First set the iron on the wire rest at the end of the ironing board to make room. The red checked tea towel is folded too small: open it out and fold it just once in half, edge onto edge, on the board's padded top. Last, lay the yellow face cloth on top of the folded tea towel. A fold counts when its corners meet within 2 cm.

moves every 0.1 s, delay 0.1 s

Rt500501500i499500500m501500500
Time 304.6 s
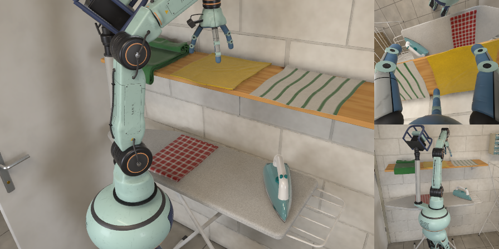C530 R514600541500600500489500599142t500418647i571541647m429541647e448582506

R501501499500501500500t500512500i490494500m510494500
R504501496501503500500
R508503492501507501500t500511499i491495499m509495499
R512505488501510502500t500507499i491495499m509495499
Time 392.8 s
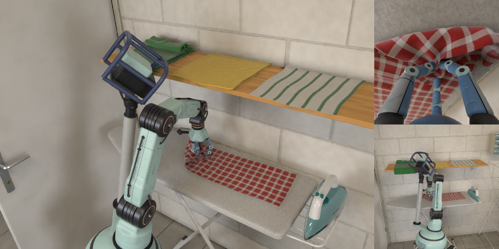C530 R496744594499600503567498574020t500492647i509506647m470518646e460651519

Rt500531476i463477462m536479476
Rt500530477i463475462m522487484
Ri465474463m519488486
hold
Ri465473463
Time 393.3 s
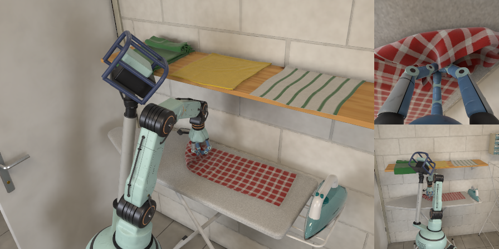C530 R496744594498600503567499574003t500496644i504509645m489508639e460651519

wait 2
R500500500
R500498500
R499494500502500500500
R497489500504500501500m519487486
R495484500507500502500
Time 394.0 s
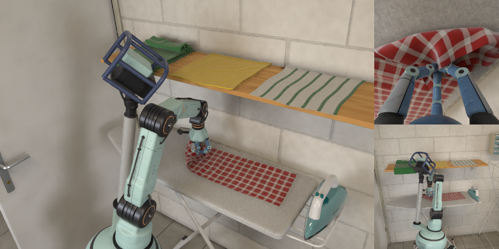C530 R496743594498600505567498574002t500496645i504509646m489508639e460651518

R494482500511500502500
R493482500513500502500i464473462
R493483499512500502500t500530478
R495488500509500502500m519488485
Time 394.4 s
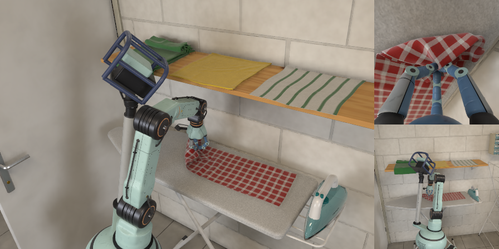C530 R493735594496598519568488573002t500495645i504508646m490507639e456648509

R497493501506500502500t500530477i464473461m520488485
R498496501t500530477
R500499500i464472460
Rm520487485
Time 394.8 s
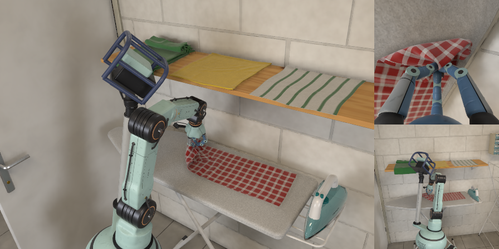C530 R491731595494596529568483571002t500496645i504509646m490508639e453647505

Rt500531476
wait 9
Ri463472460
hold
hold
R496499500502500500500
R492498501504500500500
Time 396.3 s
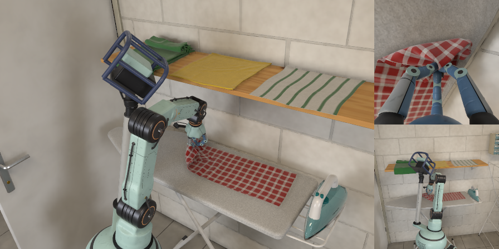C530 R492731595494596529568483571002t500496646i504509647m490508640e453647505

R486496501506500500500
R480495502507500501500
R475496503509500501500m520487484
R472499504510500501500
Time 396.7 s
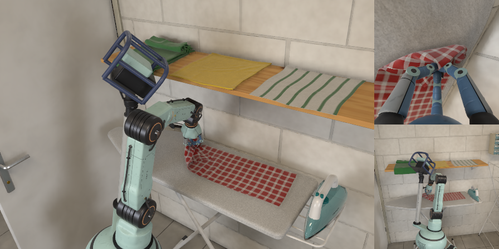C530 R486730595494593536568477570002t500496646i504509647m490508640e450647499

R472502503508500501500
R473506503507500502500
R475510503506499502500
R478512502504499502500
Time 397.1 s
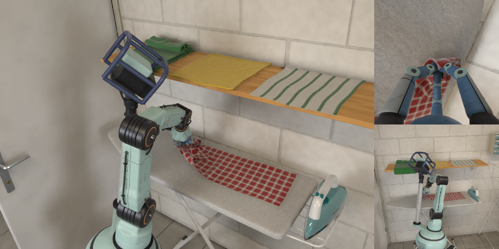C530 R473731598493588548569469566002t500496646i504509647m490507640e447646492

R481514502
R484514502
R487513501500499502500
R490512501
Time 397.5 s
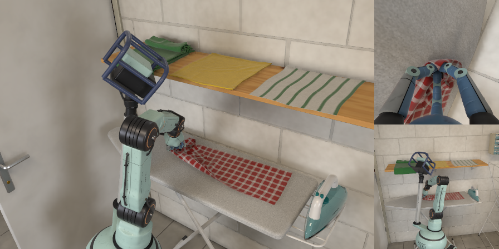C530 R465736599492586551569468565002t500496646i504509647m490507640e447647491

R493508501
R495505500
R497502500
hold
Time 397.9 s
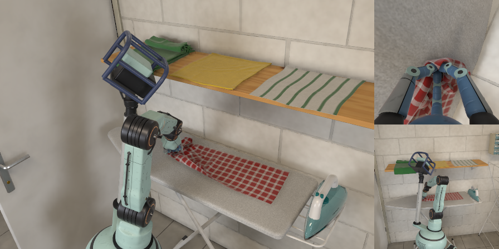C530 R462740599490586551569469566002t500496646i504509647m490507640e448647493

hold
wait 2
R499500498500500501500
R497499496
R494498494501500502500
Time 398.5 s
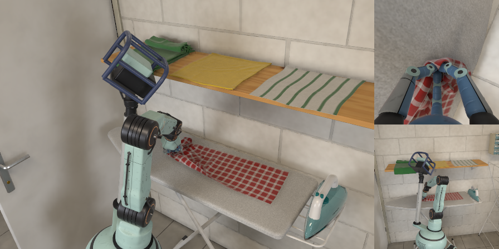C530 R461740599489586551569470566002t500496646i504509647m490507640e448647492

R491498492501499502500
R490500489501499503500
R489502489501499503500
R490504490500499503500
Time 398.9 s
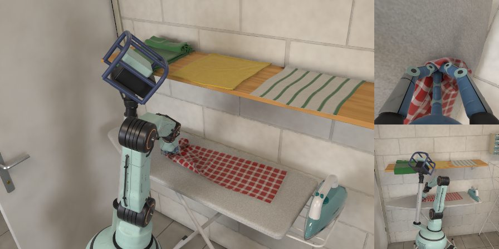C530 R458740595486585552569471566002t500496646i504509647m490507640e447647488

R492505492
R494504495500500502500
R496503497
R498502498
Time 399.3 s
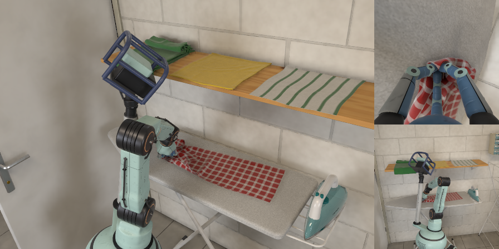C530 R454742592483584552570473566002t500496646i504509647m490507640e445647485

hold
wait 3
Rt500527480i467474466m518488488
Rt500507492i486485485m505495497
Rt500483500i512500498m489504505
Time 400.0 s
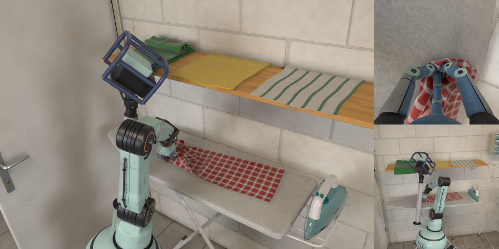C530 R453742591483584552570473566002t500495646i504509647m490507640e445647485

Rt500476501i522507500m484508507
Rt500473502i526510501m481511508
Rt500478502i518509502m489507504
Rt500488501i507503501m496503501
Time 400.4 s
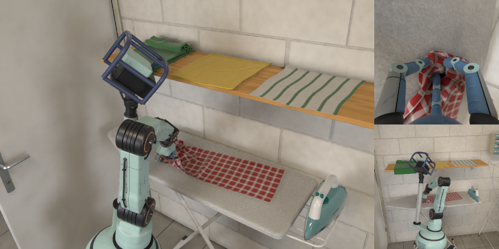C530 R453742591483584552570473566042t500471646i524514646m474514647e445647485

Rt500499500
R500499500t500506499i493496498m508495497
R499497500t500516495i481489492m520489491
R498492500t500524491i472484485m528483485
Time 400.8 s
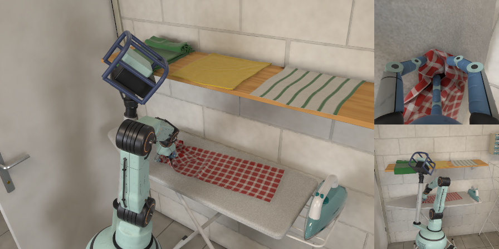C530 R453742591483584552570473566043t500469646i525514646m476514646e445647485

R498488500t500517494i481489490m519489490
R499485501t500505500i495498500m505497500
R501482501499500500500t500498503i504503505m496503505
R507482499498501500500t500493505i509505507m492505507
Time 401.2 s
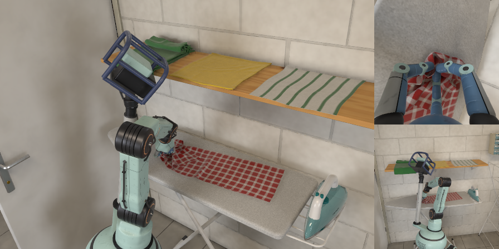C530 R453736592483584552570473566004t500485641i507504639m494503639e445648482

R515484498498503499500t500470510i529517512m471517513
R522486498497504498500t500447507i552530508m447531509
R527487498496504498500t500446501i555532501m444532501
R528489498496504499500t500462495
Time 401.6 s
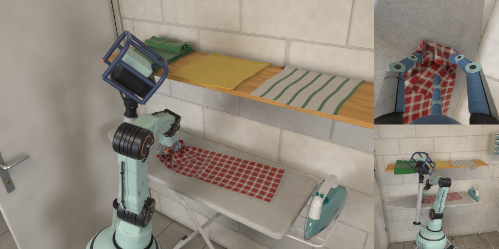C530 R460729591486586549572475564085t500447653i543525652m458524653e444648481

R525491497496504499500t500481495
R519492498497503498500t500491497
R513495499498502498500
R508498499499502499500
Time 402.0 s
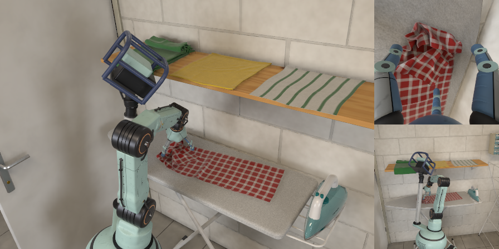C530 R470725589490588546575477562142t500418647i571541647m430540647e443647484

R503499500499501500500t500501500
Rt500501500
hold
hold
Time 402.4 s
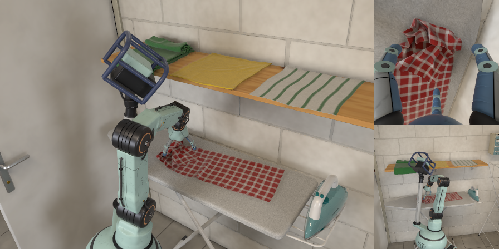C530 R471725589491589545576477561142t500418646i571541647m430541646e443647485

R505501497499502501500
R511501494498504501500
R521501490497508502500
R529502485495511504500
R536502482493513505500
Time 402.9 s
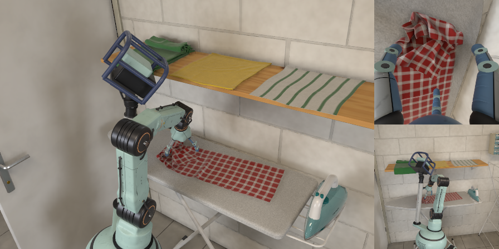C530 R476725587492590543580480557142t500419646i571541647m430541646e442647486

R541502480492514504500
R542503479492515504500
R542503479492516505500
R542504480492515505500
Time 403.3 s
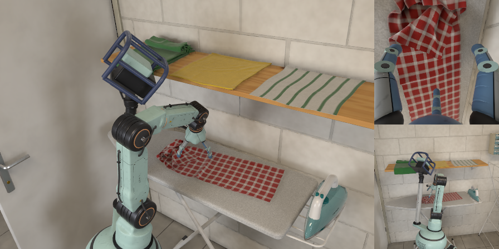C530 R493726577493593535591492540142t500419646i571541647m430541646e442646493

R542504480492515505500
R542505479492516505500
R542507479492516504500
R542508479493515504500
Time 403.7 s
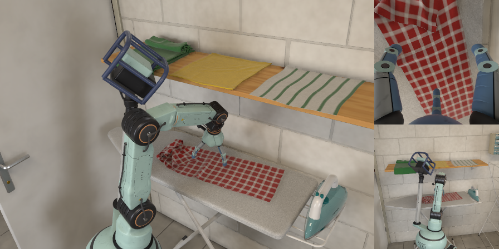C530 R511728568491596527598504518142t500419646i571541647m430541646e449646501

R542508479493515505500
R542508479493516505500
R543509480493516505500
R542509479493515505500
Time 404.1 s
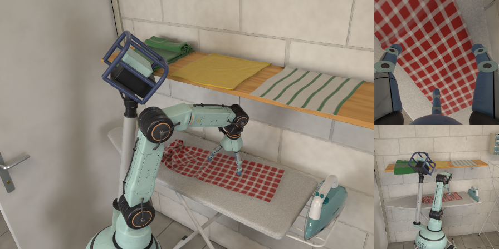C530 R530731558488597519599513494142t500419646i571541647m430541646e461650508

R542509479493515505500
R540508478494515504500
R537508478494514503500
R533508479495513502500
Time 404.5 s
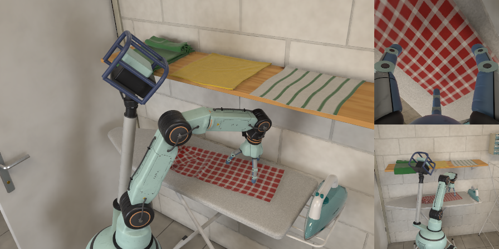C530 R548735548484598514593520470142t500419646i571541647m430541646e477658512

R528509481496511502500
R520510486497508501500
R513512491498505500500
R506512496
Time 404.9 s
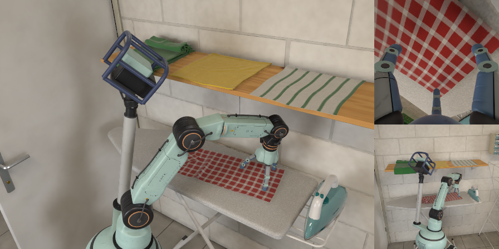C530 R560739539482598511586521453142t500419646i571541647m430541646e488665513

R502511499
R500509500
R500507500
R502507498m500501500
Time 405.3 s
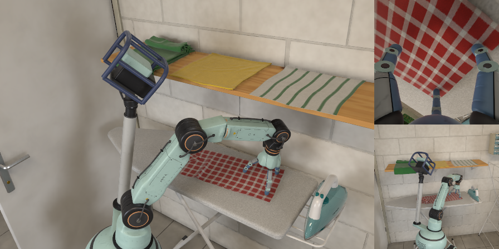C530 R562742538483598510585520452142t500419646i571541647m429540646e489666513

R505506495
R509506489501501502500
R514506484501502502500i499504500m499506500
R518506480501502501500m498509499
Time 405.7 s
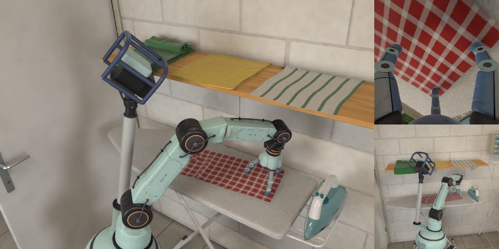C530 R563743536483598510585519451142t500418646i573538646m430535647e490667512

R520506479501502501500i497506500m498511498
R521507478501502501500i497506500m498512497
R520507477i497507500m498513497
R518507479501501500500i496507500m498514497
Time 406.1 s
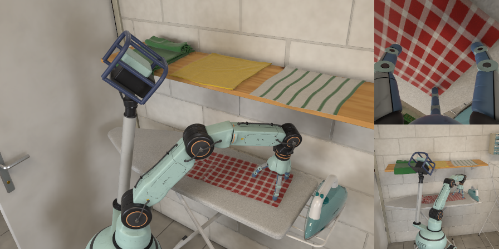C530 R571742528483598510583520448142t500418646i573538647m430535648e496672510

R517507482501502501500i496507500m497514496
R513507487
R509507490m498511496
hold
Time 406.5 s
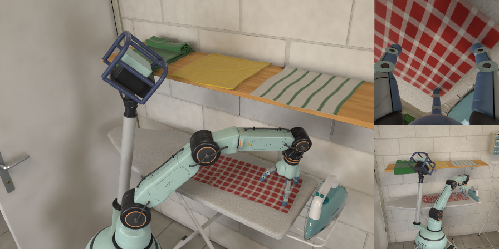C530 R577742521483598511582520446142t500418646i571540647m429541647e501677507

hold
Ri497506500m499508498
Rm499507498
Ri497506499
Rm500506498
R501503499
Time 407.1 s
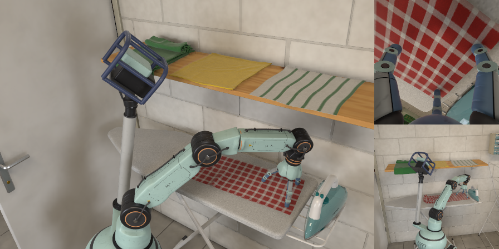C530 R578742519484598511582519447142t500418646i571541647m428543646e502678507

R500499500i497505500m500505499
R497492502501499501500
R493485506501497500500t500505501i493496501m506494502
R486485510501493499500t500513500i491489501m511488502
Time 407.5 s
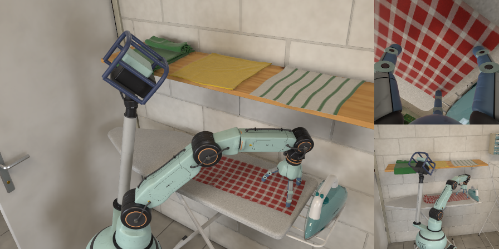C530 R578741520483598511582520447142t500418646i569546646m428548645e502677507

R481488514501489498500i492489500m510488501
R477492517501486497500t500509500i493491500m509491500
R474495518502484497500t500505500i492493500m509493500
R472497518502483497500t500505500i490494500m510494500
